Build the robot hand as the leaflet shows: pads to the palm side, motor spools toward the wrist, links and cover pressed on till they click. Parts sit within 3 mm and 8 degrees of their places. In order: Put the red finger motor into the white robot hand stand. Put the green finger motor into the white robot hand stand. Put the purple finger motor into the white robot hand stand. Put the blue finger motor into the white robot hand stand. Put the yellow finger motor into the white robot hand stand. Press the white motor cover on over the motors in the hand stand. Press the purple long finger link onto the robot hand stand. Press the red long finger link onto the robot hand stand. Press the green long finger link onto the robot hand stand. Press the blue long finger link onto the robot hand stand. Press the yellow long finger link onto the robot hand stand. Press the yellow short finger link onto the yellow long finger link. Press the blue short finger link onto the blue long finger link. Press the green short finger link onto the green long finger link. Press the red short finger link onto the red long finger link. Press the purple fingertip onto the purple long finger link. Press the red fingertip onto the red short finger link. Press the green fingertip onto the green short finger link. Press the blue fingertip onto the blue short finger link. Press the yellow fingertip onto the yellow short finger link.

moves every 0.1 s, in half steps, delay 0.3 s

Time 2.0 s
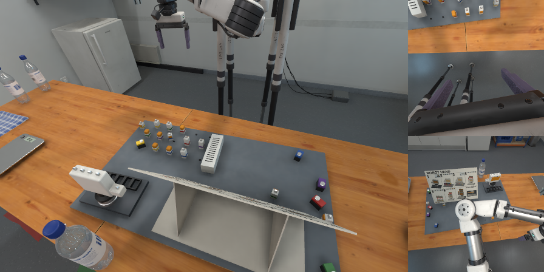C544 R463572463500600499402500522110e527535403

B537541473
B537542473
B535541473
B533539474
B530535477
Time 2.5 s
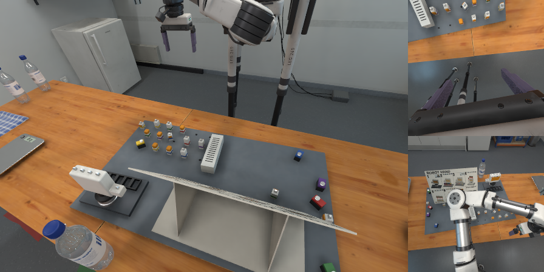C544 R470572452500600499404500530110e529535387

B526530481
B521524485
B515517489
B508509493
hold
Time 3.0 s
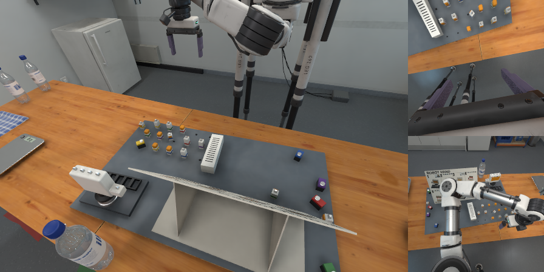C544 R477572439500600499407500538110e530535370

hold
hold
hold
hold
R515506481500502500460e537480491
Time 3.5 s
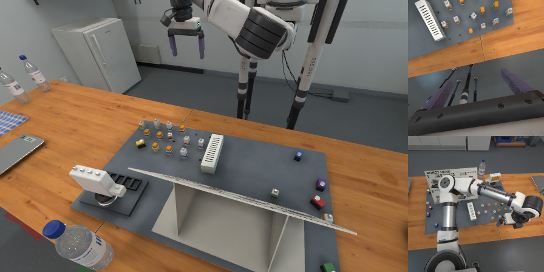C544 R478572437500600499408500540110e530535366

R534512458500504500460e567484478
R556522429500510500460e597514460
R570528413499520502460e626518460
R578532401497532501460e650516465
R581532398497544503460e659520478
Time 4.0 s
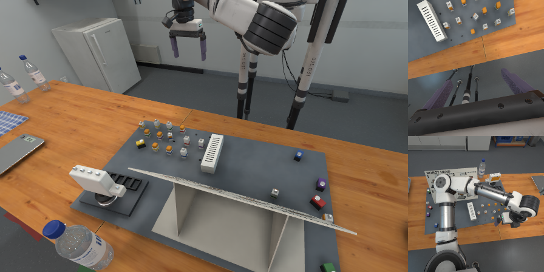C544 R482573433500600499409500541106e536533364

R582534397497554503500e664526493
R580536396497560503500e664534506
R579534398497562503500e661534522
R579534398496564505500e652554534
R579536398496564505500e650548548
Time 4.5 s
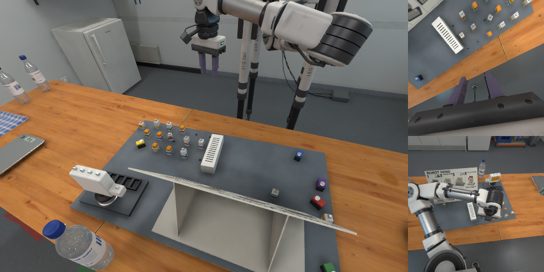C544 R501581409497600498425499567037e573539356

R579536398496564505500e631560555
R578536399498564505500e612556562
R578536399498564505500e604548567
R578538399498564504500e584542562
R579538398498564504500e561550554
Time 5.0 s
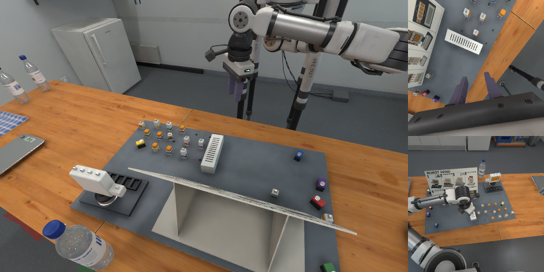C544 R521590383492600498471500596038e612552365

R578540399498564504500e546558545
R578542399499564506500e538540541
R578546401500564504500e530508531
R578544399500564504500e518492519
R578548401500562504500e506506507
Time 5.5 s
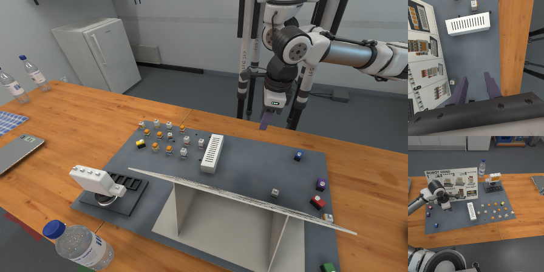C544 R541600357489599504526499597038e631565380

R578550401500558504500
R575556402499550502500
R573560406500542500500
R563564419500528500500e481516483
R549566435500518500500e484512486
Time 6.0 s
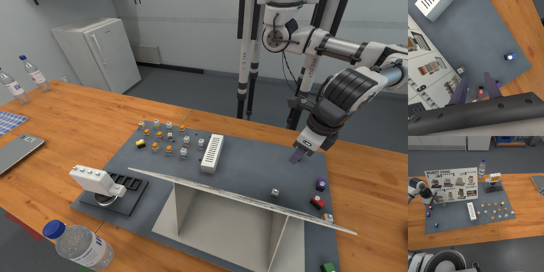C544 R559611335488599511568500573038e635569384

R528556458e487514490
R509542480
R499522493
hold
R498500499
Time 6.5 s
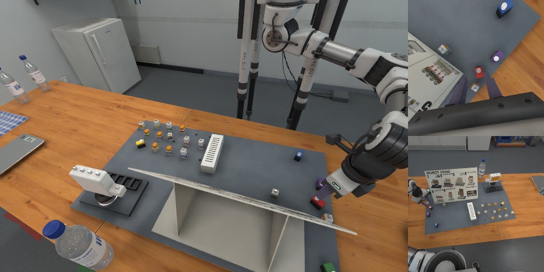C544 R576627315491598516586500551038e632573381

hold
hold
hold
hold
R506506507
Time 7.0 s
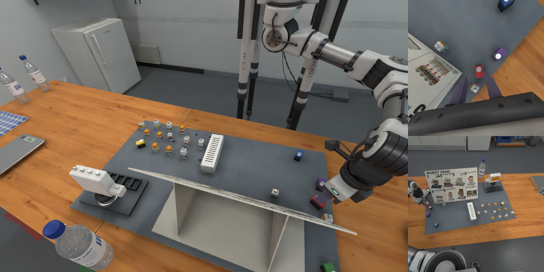C544 R576630314491598515586500551038e631575381

R510514511
R508536510
R503554503
R500556500
R501542498
R500522500498500499500
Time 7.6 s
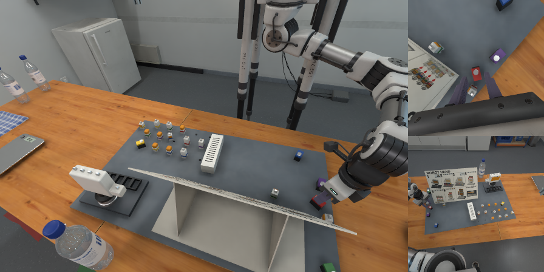C544 R578635316491598515586500551038e632577382

hold
R500500500
R500498500500500500463
hold
R500500500
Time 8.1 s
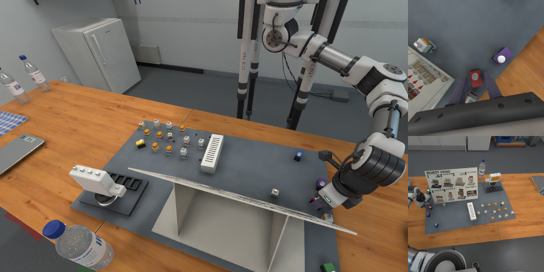C544 R578642316492599515586500551038e631581383

hold
hold
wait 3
R494476504e503482497
R482452511500498500500
R449436530500490500500
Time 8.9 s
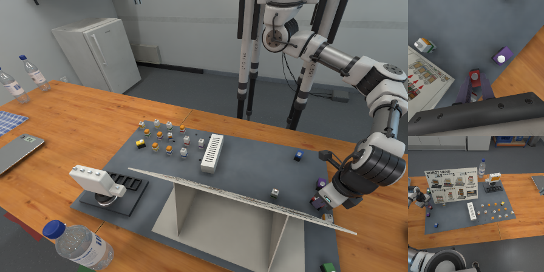C544 R578642316492599515586500551020e631581383

R415440547502482501500
R391448556503470499500e486488483
R380456556503458499500e477490474
R375462553502446501500e467494467
R372466550502438501500e459502464
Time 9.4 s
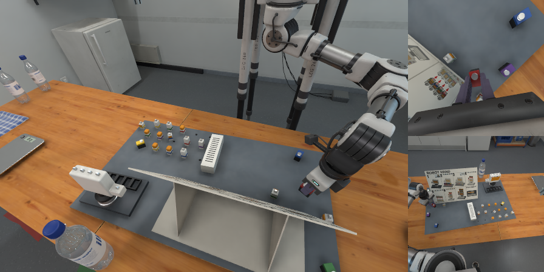C544 R568632321491599514582500557020e632578382

R370470544502434501500e449498457
R367472541502432501500e438498452
R367474536502432501500e429490448
R365476531500432500500
R365480527500432500500
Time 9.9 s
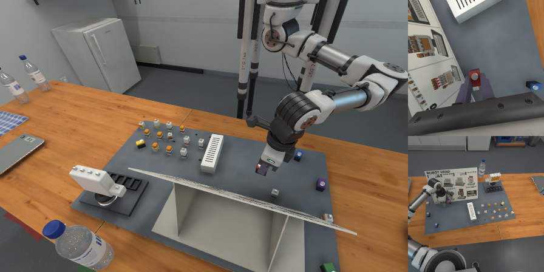C544 R534621335485599508543499590020e623576374

R364480524500430500500
R366482520500430500500e385482454
R365484518500432500500e375478461
R363488512499432502500e366478470
R362490510499432502500e361482481
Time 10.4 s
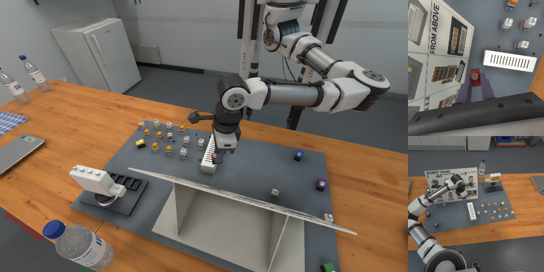C544 R499616342484599498485500599020e600573360

R361494505500432500500e354484493
R362496499500432500500e353486506
R362504495500432500500e349488519
R364510491500436500500e351490534
R365522487500444500500e353494548
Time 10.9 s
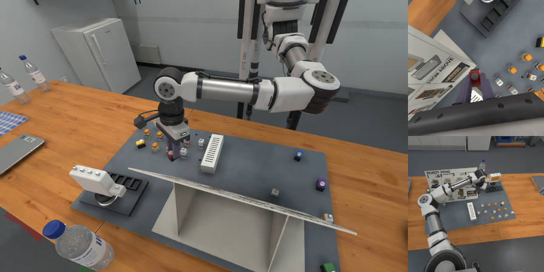C544 R465613345488599489432500574020e565568354

R371534483499454502500e355496559
R392554482497468501500
R421564482497480501500
R456562487
R483548490
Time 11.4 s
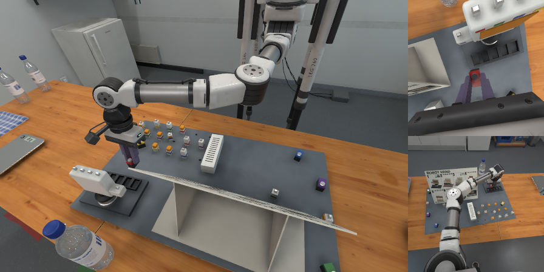C544 R431618343495599485406501533020e526566364

R498532495
R502520496
R503512499
R503508499
hold
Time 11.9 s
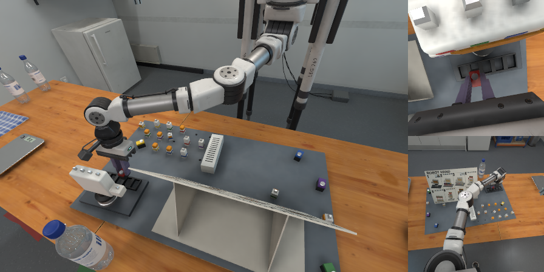C544 R423630341496598483404500528020e513570373

hold
hold
R500500496498498499500
R500502491496498498500
R498510490
R497520492
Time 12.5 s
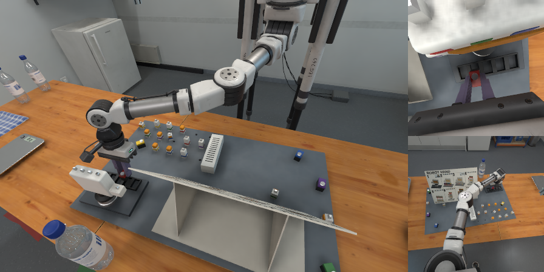C544 R423631341496598483404501528020e513571373

R497524492
R495522491
R498520495
R500520500
R500516500
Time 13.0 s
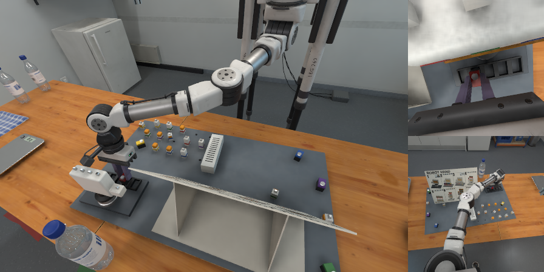C544 R422635339497598482404502527020e511572375

hold
hold
R500504500500500500514
R500504500500500500503
hold
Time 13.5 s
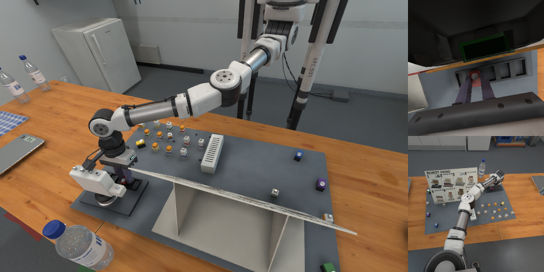C544 R422638338497598481404502527020e510574376

hold
hold
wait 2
R500500500
R500496500
R502472501
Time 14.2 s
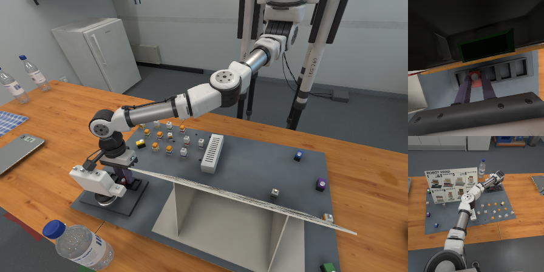C544 R422638338497598481404502527023e510574376

R506442501e514470484
R528412506e543458463
R555396514500498500507e573454445
R588398520502496501500
R609412521501496503500
R623432518503494503500
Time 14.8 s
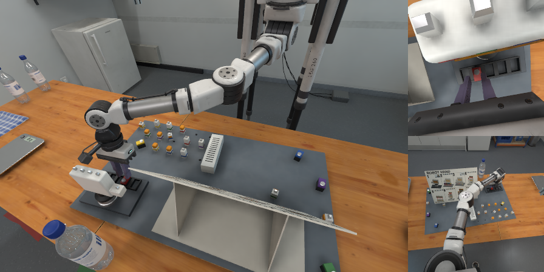C544 R424628339496598481404502527023e514569372

R629444515503494503500e628490455
R636454509504492502500e632492465
R639460504503492503500e636494476
R641468498503490503500
R639472493503490503500
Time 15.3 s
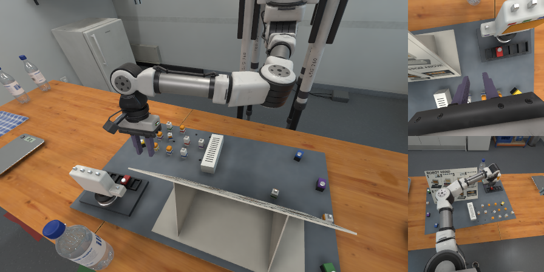C544 R450608343494598481403498523030e543564357

R640478487503490503500e639484508
R641482480503492503500e645472519
R642484472503492503500e642488531
R638488466503490503500e633510540
R635494458502490505500e623516549
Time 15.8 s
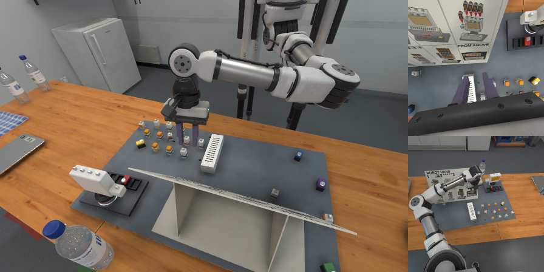C544 R485600342491598482401494516030e578563354

R633496453500492504500e609518554
R630496445500492504500e599520558
R627502439500490504500e585518556
R624506431500490504500e574518555
R620510425500492504500e559518549
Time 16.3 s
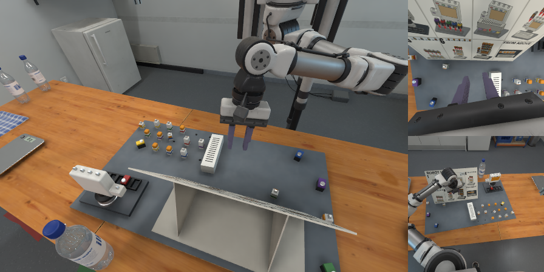C544 R520597333488598482401490508030e611564364

R613510415500492504500e539510535
R607520410500490504500e526514525
R598522400500490504500e510510511
R592530394498490504500e496512498
R576540390498492504500e482510485
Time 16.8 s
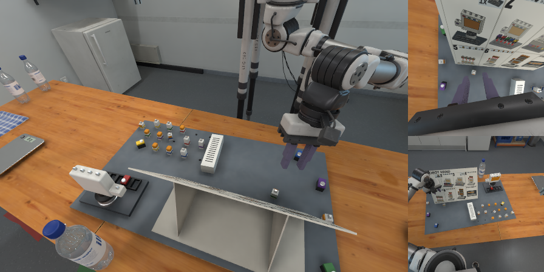C544 R551599315485597482401485501030e628569377

R561550385498492504500e463518470
R534568386498494504500
R506584395498494504500
R475592425
R454590455
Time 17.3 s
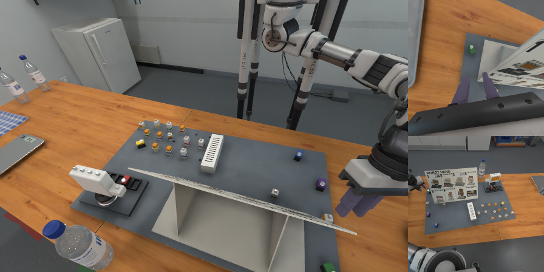C544 R572607289483597482402481493030e626572376

R455570482
R469546495498498499500
R485522500
R493508501
hold
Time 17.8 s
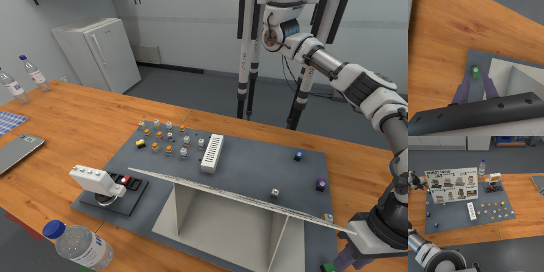C544 R568628273482597481402480491030e612580367

hold
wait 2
R500512500500498500500e502498501
R501526498500496500500
R501540498
R500548500500498500500
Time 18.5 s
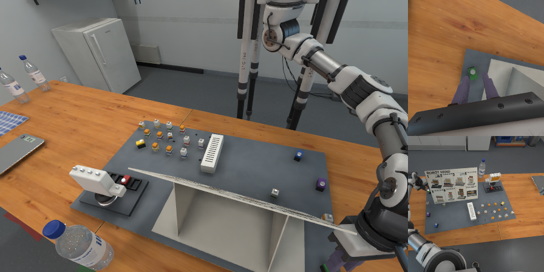C544 R566631273482596480403480490030e611581367

R500544500
R500534500
R500518500
hold
hold
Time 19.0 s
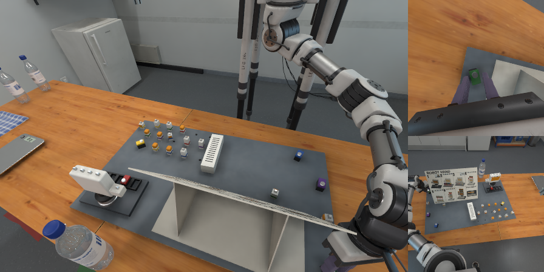C544 R566640273482596480403480488030e610585368

R500498500500500500470
hold
hold
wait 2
R500502500
hold
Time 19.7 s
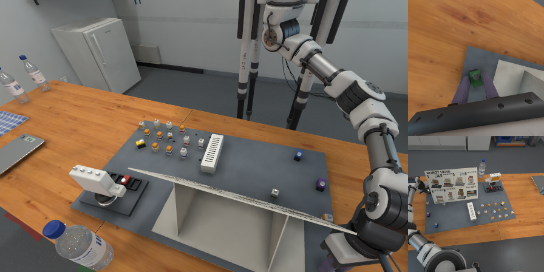C544 R566642273482596480403480488025e610586368

hold
R506480501
R517458506
R538436533e551476523
R554430564e580480547
R564432591e594492569
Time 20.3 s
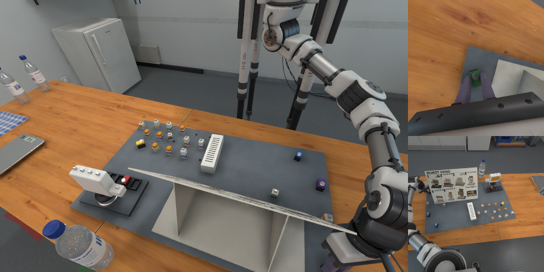C544 R567640273482596480403480488021e610586368

R562442601e588500577
R554458599e575504576
R546474589e559508568
R530496564e540512553
R518510539
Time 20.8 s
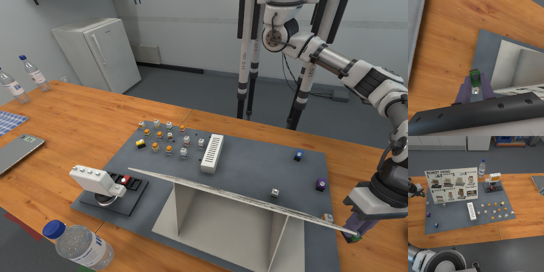C544 R581624291482596479403480488021e629583381

R508512517
R504506506501500498500
hold
hold
hold
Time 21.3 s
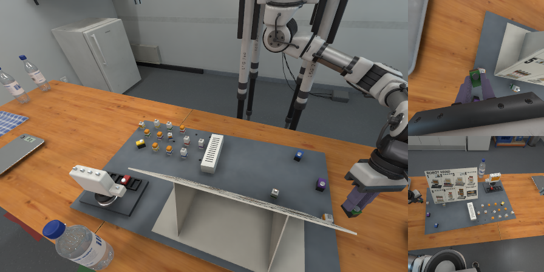C544 R586623303482596480403480488021e638585393

B500498500
B500494500
B500488500
B500482500
B500476500
B500470500
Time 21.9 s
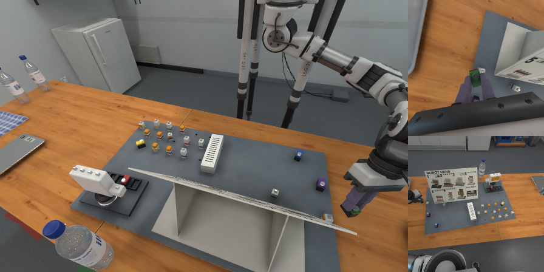C544 R586624303483596480403480488021e637585393

B500465499
B501462499
B501459499
B501457500
B500455500
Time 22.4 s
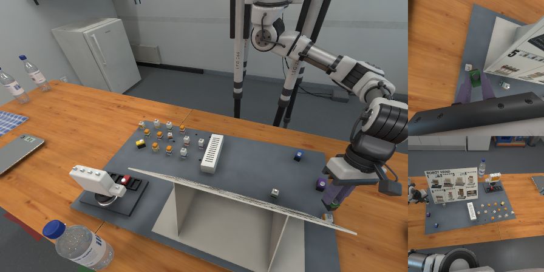C544 R574623308483596480403480488021e626585398

R500498500 B500455500
B500456499
B501458499
B501460500
B501464500
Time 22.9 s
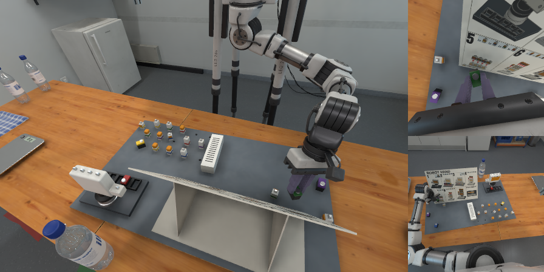C544 R553623317483596480403480488021e605585406

B500468500
B500474499
B500479500
B500485500
B500491500
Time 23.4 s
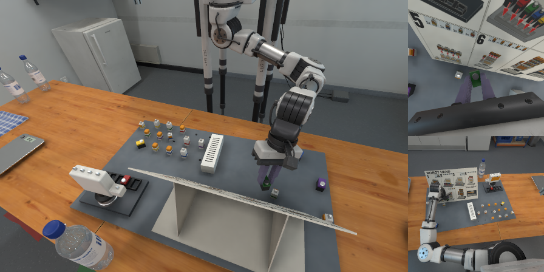C544 R535623324483596480403480489021e587585414

hold
hold
hold
hold
hold
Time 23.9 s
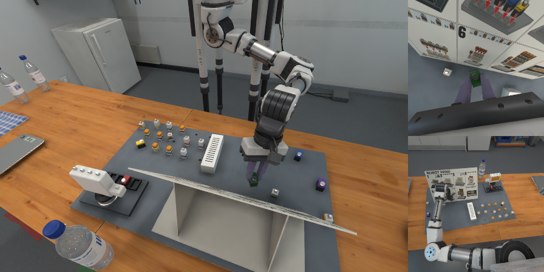C544 R529623327483596480403480489021e581585417

R477498516
R452498533500502500500
R418496551501504498500
R397494559501508498500e486504483
R378494561502512496500e475496467
